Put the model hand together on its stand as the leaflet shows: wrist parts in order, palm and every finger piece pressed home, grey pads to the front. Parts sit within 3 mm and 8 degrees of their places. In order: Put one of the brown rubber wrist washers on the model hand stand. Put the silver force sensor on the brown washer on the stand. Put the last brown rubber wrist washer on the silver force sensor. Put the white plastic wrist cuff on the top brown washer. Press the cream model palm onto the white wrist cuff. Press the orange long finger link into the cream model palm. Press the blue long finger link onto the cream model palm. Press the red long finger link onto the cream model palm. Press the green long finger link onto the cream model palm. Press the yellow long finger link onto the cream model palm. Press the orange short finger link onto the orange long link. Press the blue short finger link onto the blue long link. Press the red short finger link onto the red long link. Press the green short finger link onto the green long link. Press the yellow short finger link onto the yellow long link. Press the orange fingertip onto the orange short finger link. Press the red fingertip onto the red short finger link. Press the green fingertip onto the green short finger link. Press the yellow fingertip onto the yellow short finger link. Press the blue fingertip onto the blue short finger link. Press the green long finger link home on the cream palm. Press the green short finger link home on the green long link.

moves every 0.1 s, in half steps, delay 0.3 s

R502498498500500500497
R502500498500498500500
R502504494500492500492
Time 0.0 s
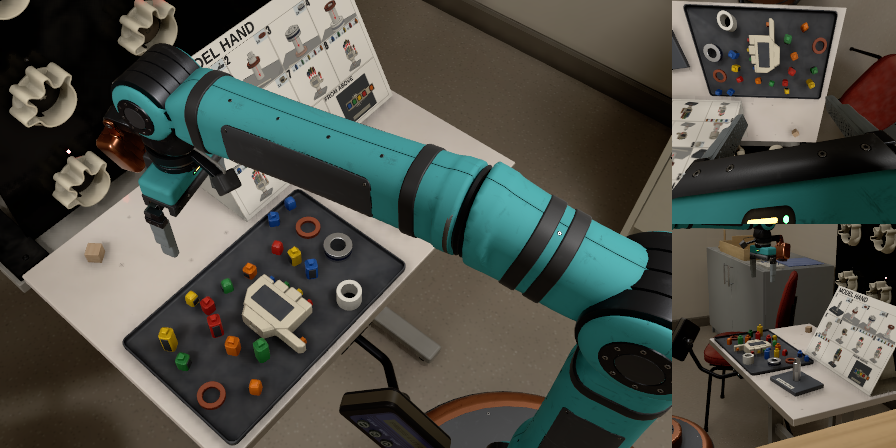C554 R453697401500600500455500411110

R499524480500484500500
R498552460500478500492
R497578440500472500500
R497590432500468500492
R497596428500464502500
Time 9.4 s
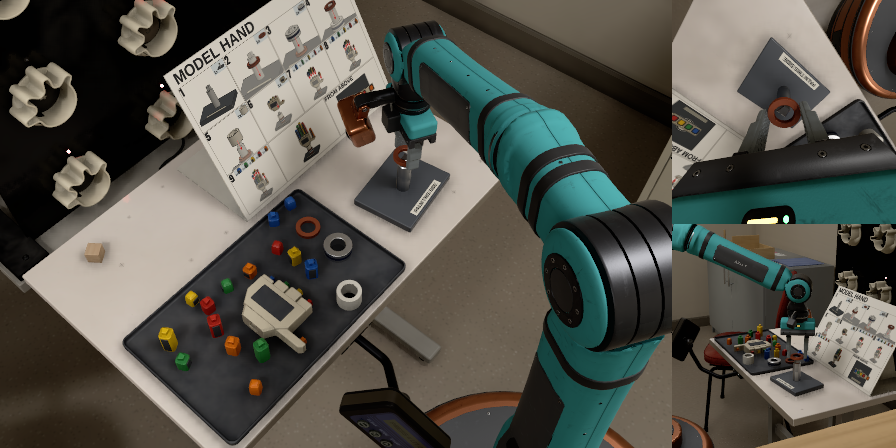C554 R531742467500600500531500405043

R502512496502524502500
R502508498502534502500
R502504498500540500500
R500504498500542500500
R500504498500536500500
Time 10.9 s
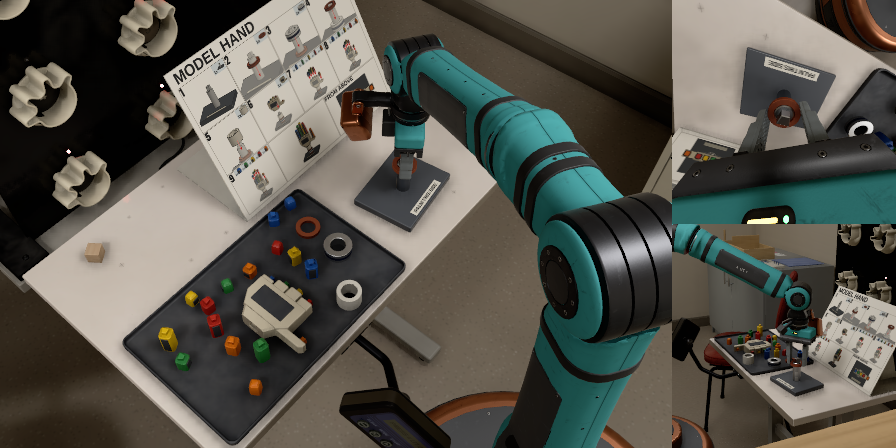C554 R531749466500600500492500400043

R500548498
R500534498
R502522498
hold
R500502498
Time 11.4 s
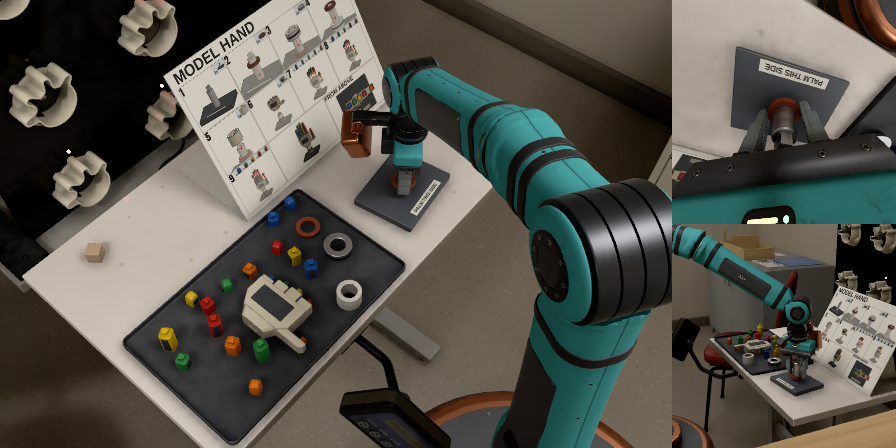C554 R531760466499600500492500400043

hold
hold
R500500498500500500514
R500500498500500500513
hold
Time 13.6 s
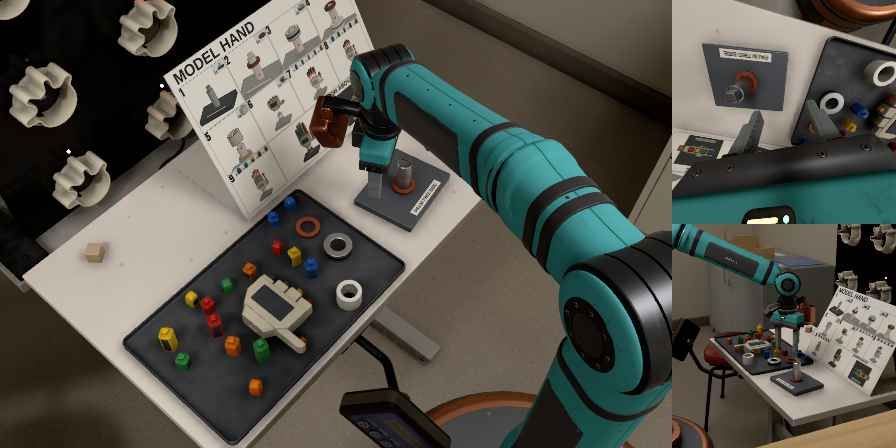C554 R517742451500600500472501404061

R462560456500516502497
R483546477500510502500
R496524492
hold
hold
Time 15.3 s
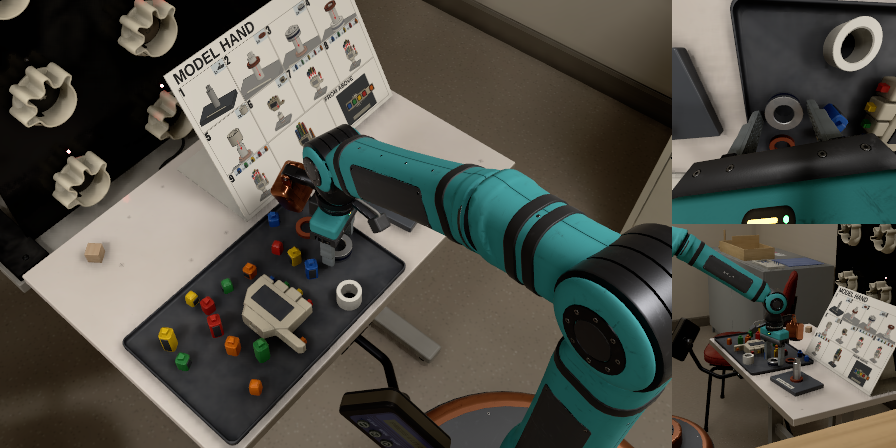C554 R501764434500600500455500411062

R500498498500500500479
hold
hold
hold
R502490500
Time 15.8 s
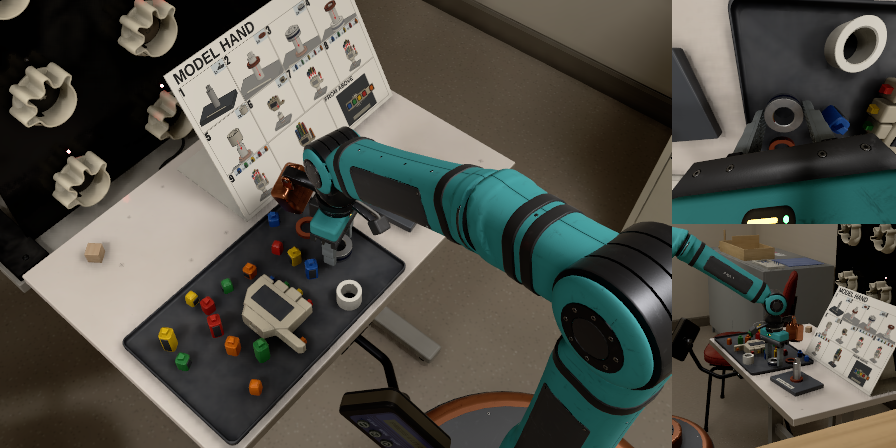C554 R501764434500600500455500411049

R502474500
R511452512
R527432531
R548422552
R563424565
R573428575
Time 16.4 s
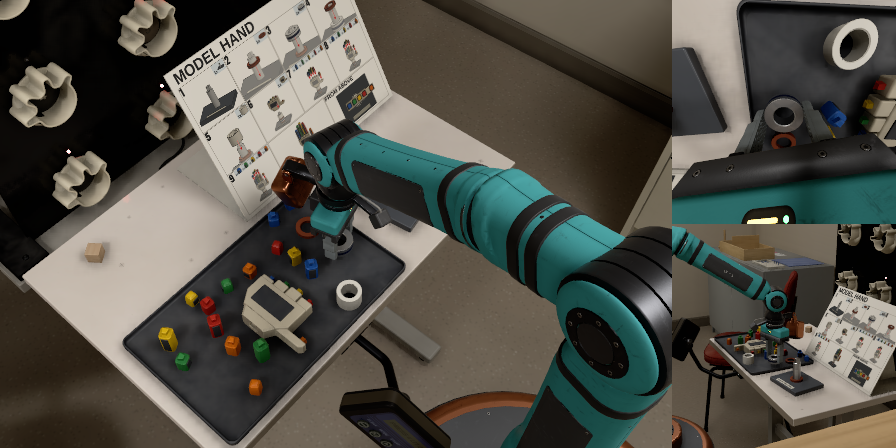C554 R502760435500600500455500411049

R578432581
R578434581
R578436581
R575448577
R569468571
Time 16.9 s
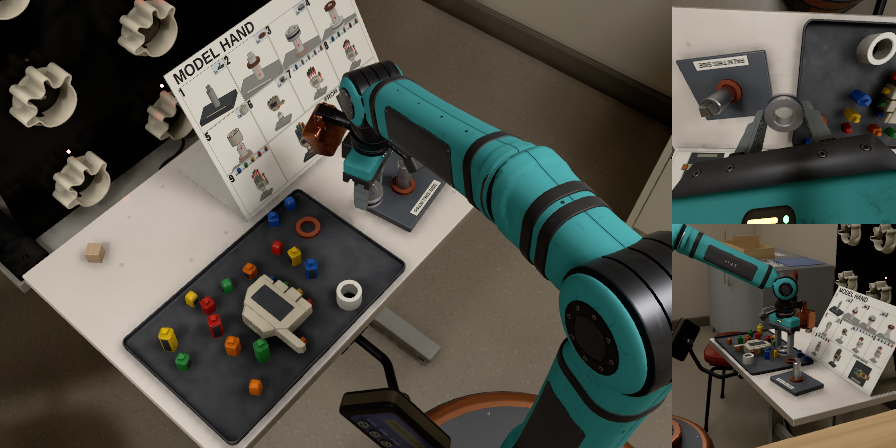C554 R516744450499600500455499411049

R552490554
R531508531
R512516509
R504514500
R502510498
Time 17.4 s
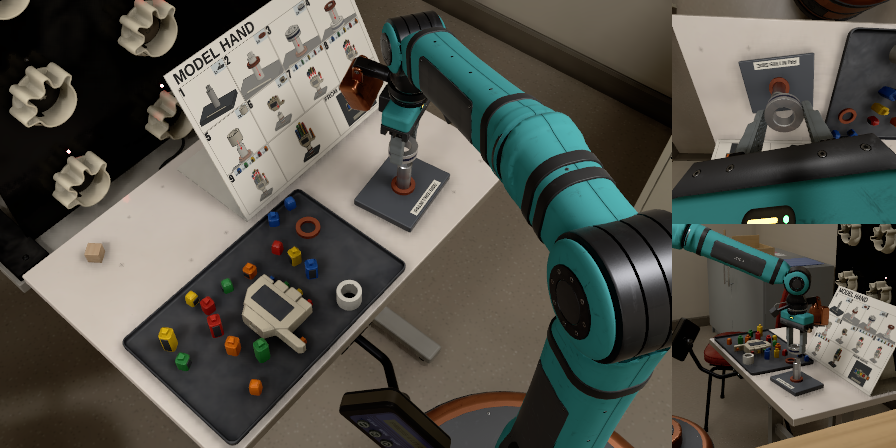C554 R530736466499600500455499411049

R500506498
R500504498
hold
hold
hold
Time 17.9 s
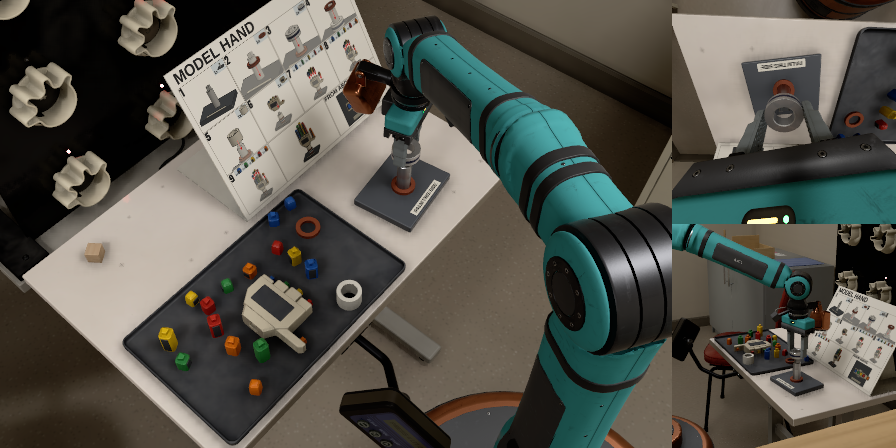C554 R531740466500600500455500411049

R502502498
R502508498
R502514498
R502516498
R502514498500494500500
R502512498500486500500
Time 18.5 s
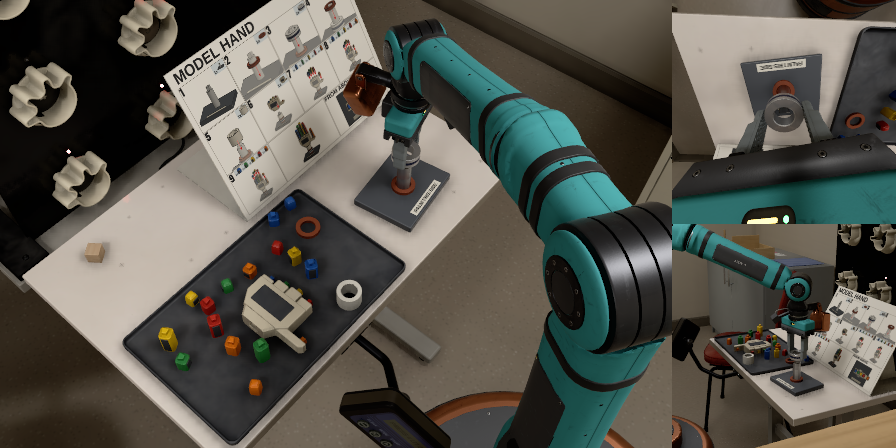C554 R531741466500600500455500411049

R502510498500474500500
R502508498500466500500
R502506498500460500500
R500506498500460500500
R500506498500464500500
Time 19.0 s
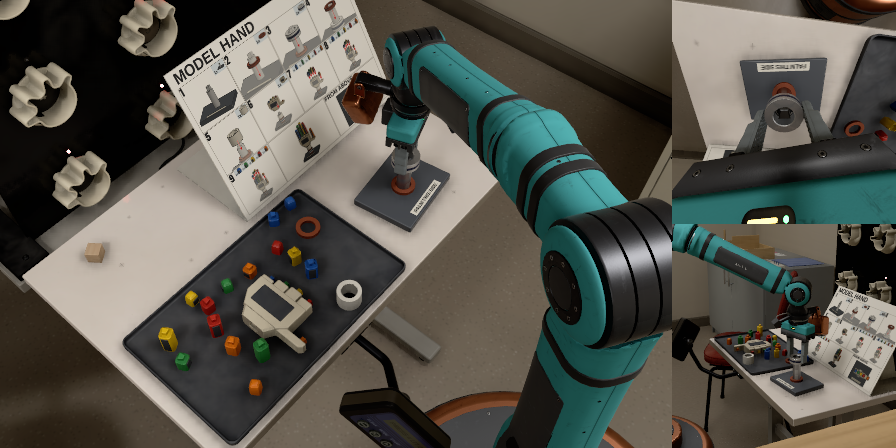C554 R531745466500600500464500407049

R500504498500470500500
hold
R502498498500492500500
hold
hold
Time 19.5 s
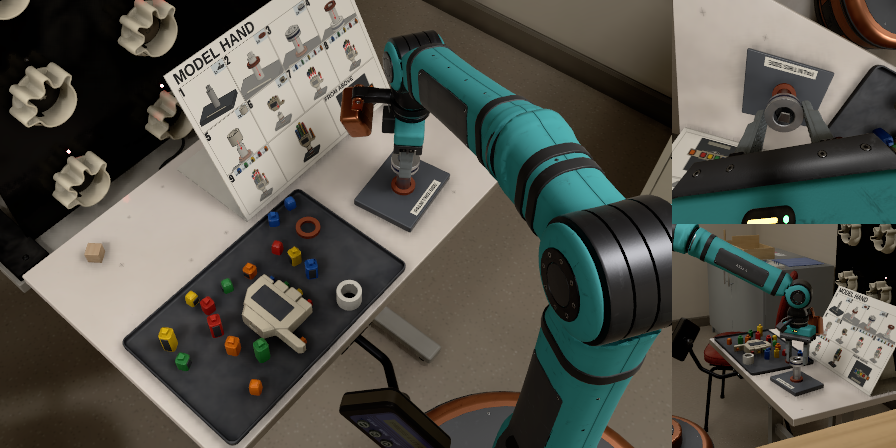C554 R531746467500600500491500400049

hold
R500510498
R500526498
R500544498
R500552498
R502548498
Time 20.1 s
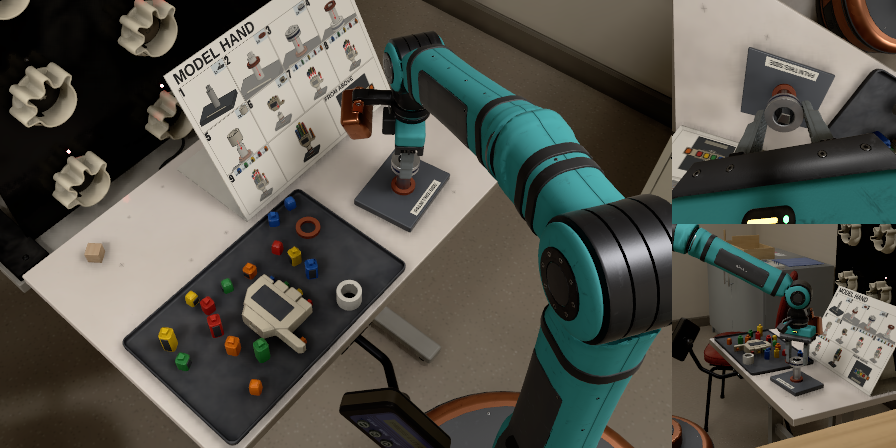C554 R531748467500600500493500400049

R502538498
R502522498
R500512498
R500504498
hold
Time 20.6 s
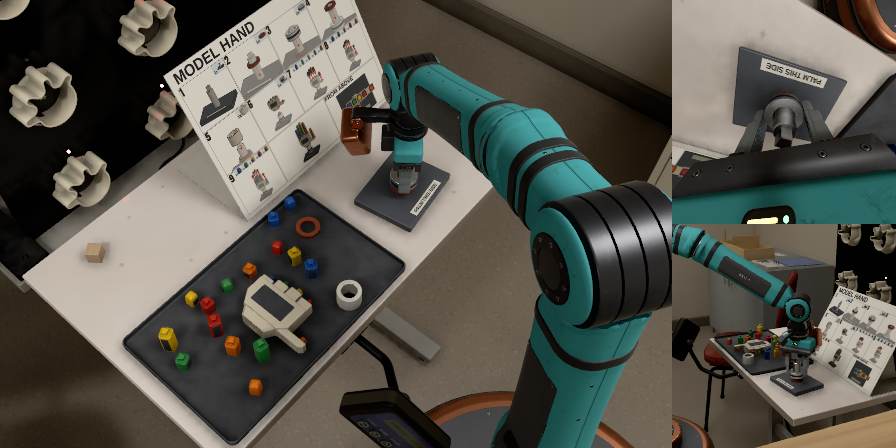C554 R531758467500600500493500400049

hold
R500500498500500500514
R500500498500500500513
hold
hold
hold
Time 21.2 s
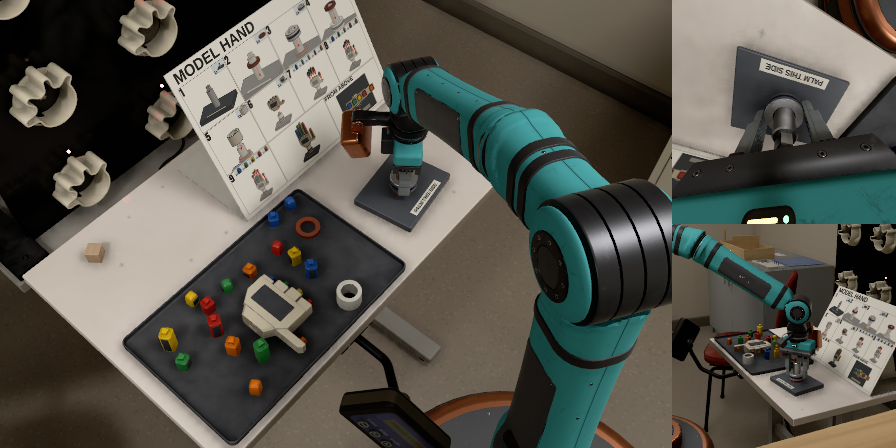C554 R531759467500600500493500400050

hold
R502482498
R502464498
R500432496
R494410494500502500503
R467406481500504500500
R441420469500508500494
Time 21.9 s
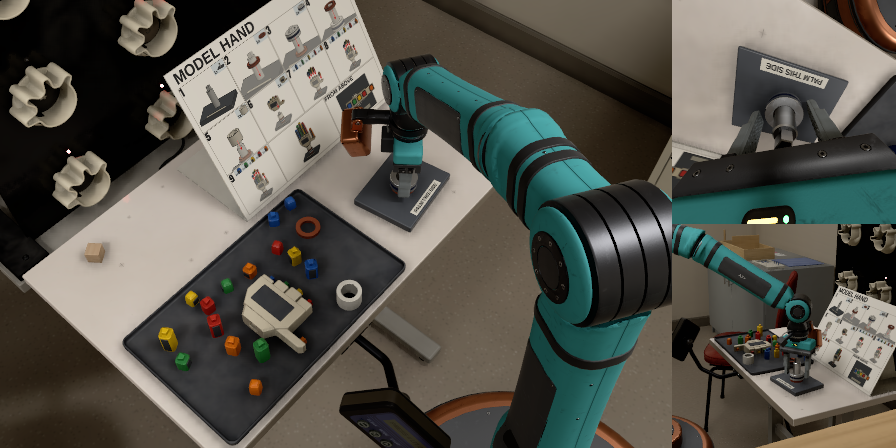C554 R531756467500600500493500400062

R412456456500508500500
R398488448500508500500
R390508445500506500500
R388514445500506502500
R388518445500508502500
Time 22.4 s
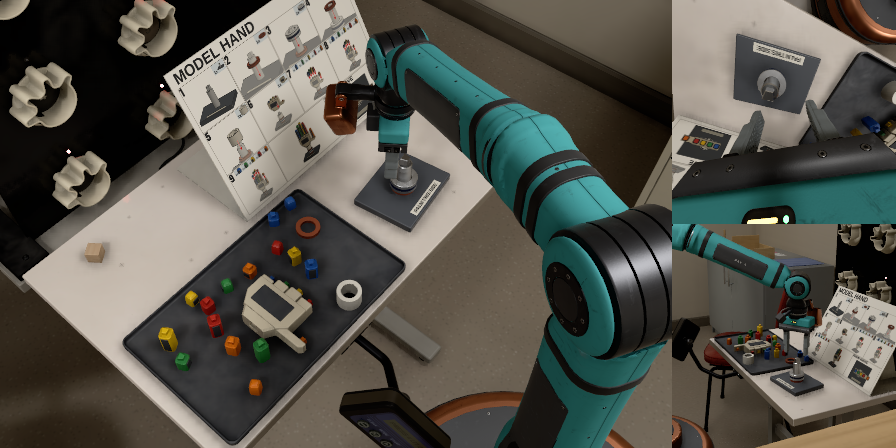C554 R523740462500600500489500401059

R392528447500508502497
R406552452500508502507
R424574461500508502500
R455582476
R479574489
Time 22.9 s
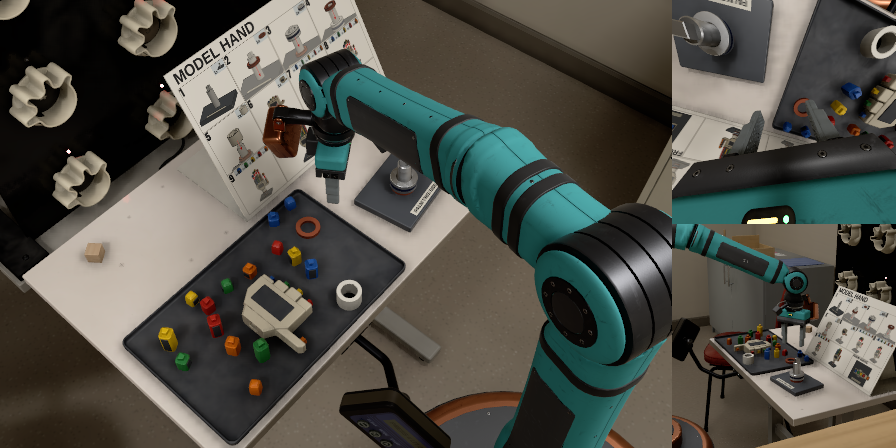C554 R498744451501600500483500401056

R494552496500502502500
R500532498
R500516498
hold
hold
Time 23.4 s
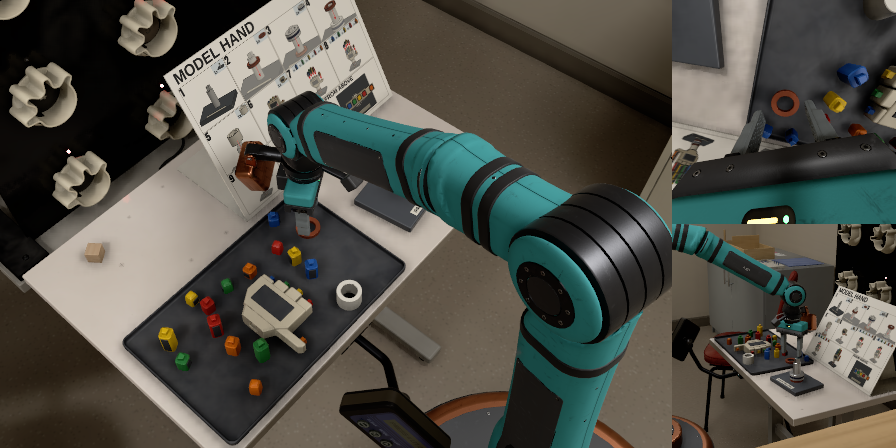C554 R488759446500600500480500402056

hold
R500506498
R500514498
R500518498
R502514496
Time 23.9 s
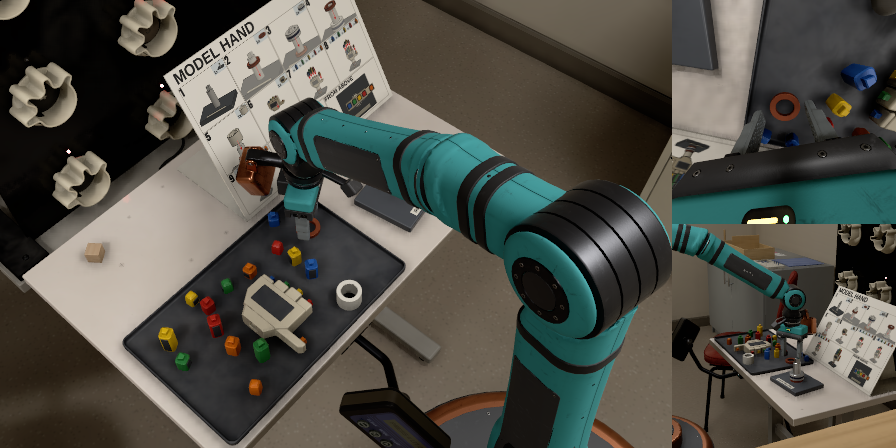C554 R488762446500600500479500402056

R502508496
R502506498
hold
hold
hold
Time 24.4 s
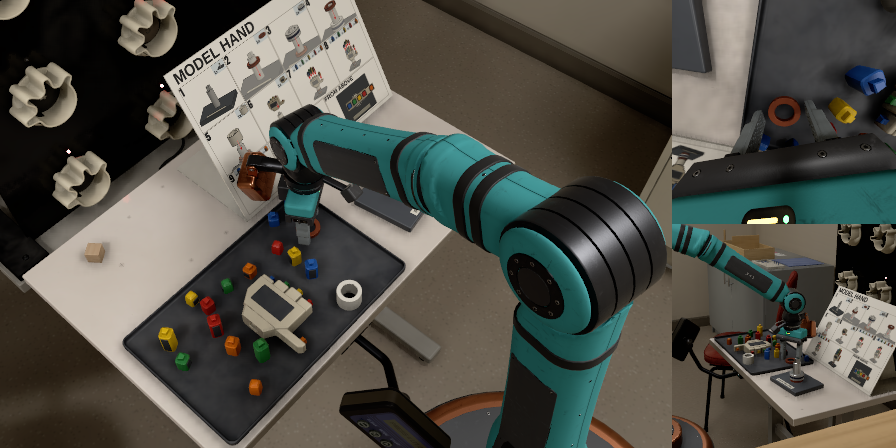C554 R488765446500600500479500402056

R500496498500500500479
hold
hold
hold
R502490498
R502474498
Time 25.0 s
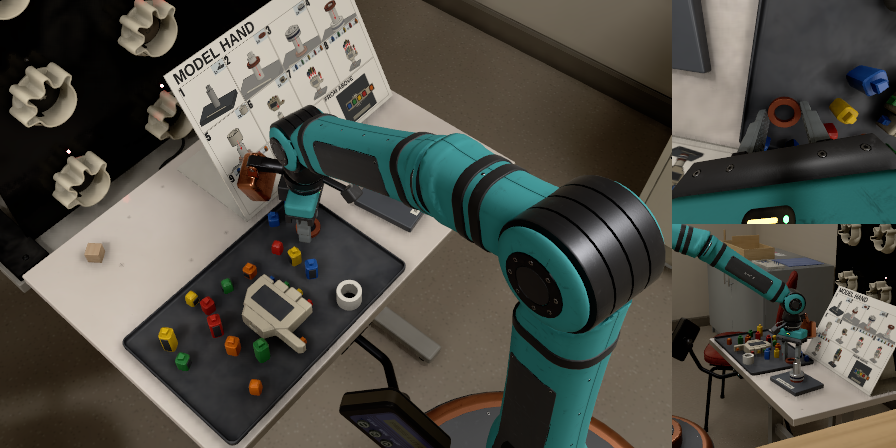C554 R488766446500600500479500402043

R516452503
R541432516
R569422529
R590426540
R602432546
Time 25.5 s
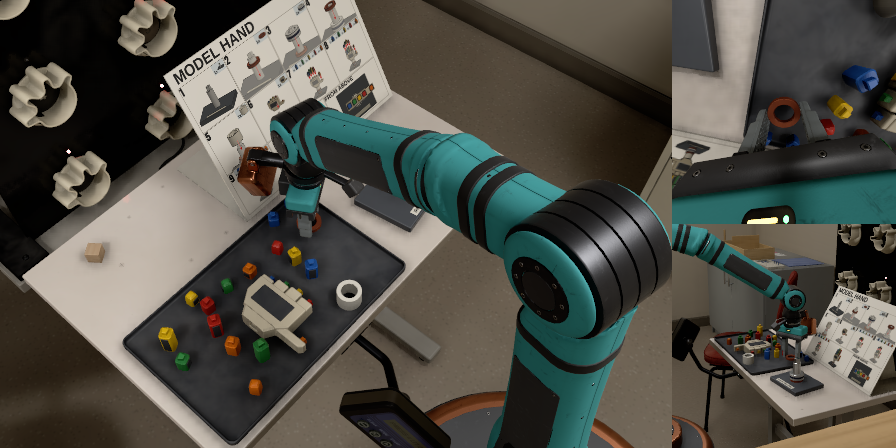C554 R489761446500600500479500402043

R608436549
R608436551
R610436551
R606446549
R600464546
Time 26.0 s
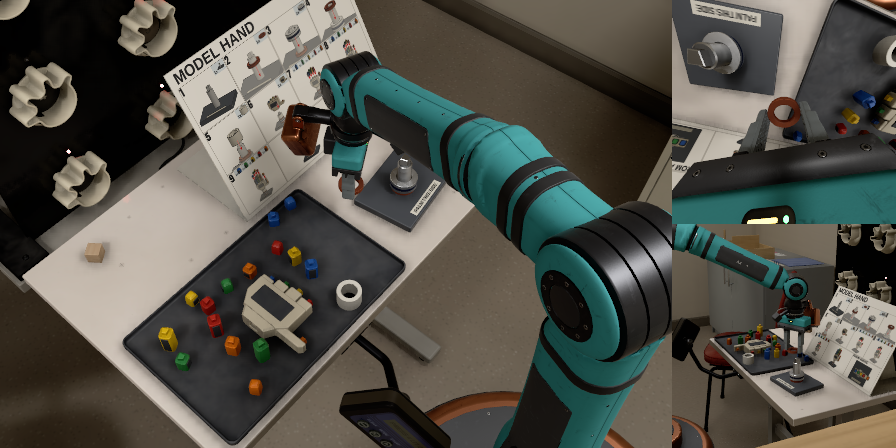C554 R509745456499600500479500402043

R578488535
R545508518
R518518505
R504516500
R502512498
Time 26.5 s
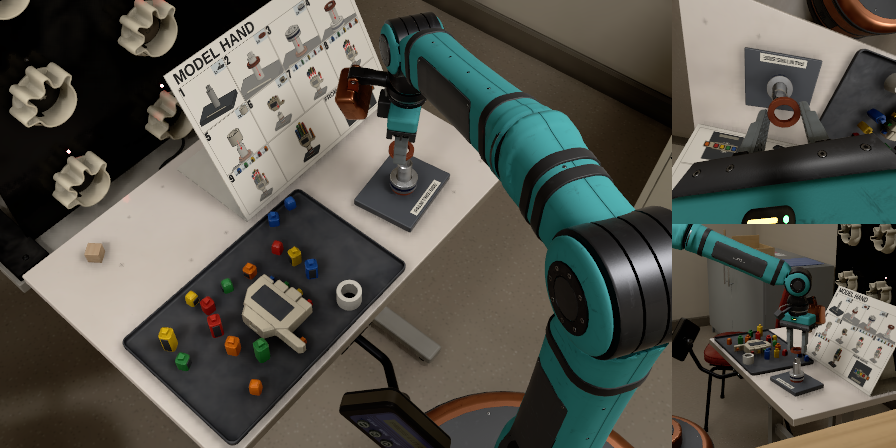C554 R530737466499600500479500402043

R500508498
hold
hold
hold
R502504498
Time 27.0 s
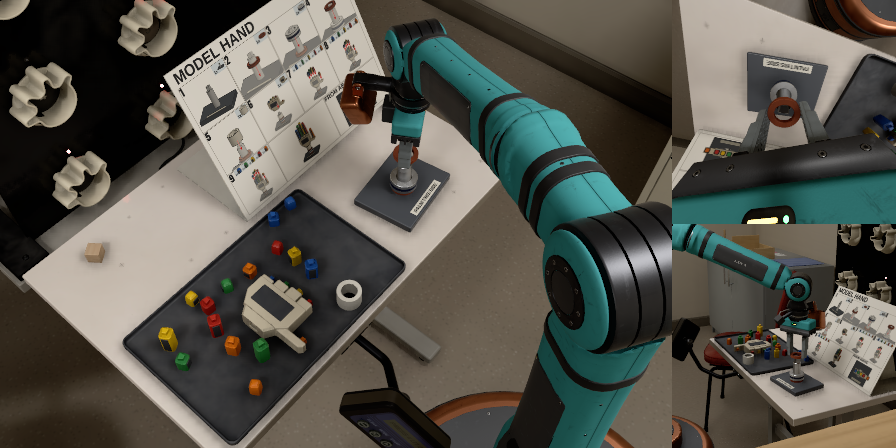C554 R531741466500600500479500402043

R504510498
R504516498
R502516498
R500516498500506500500
R500514498500514500500
R500510498500526500500
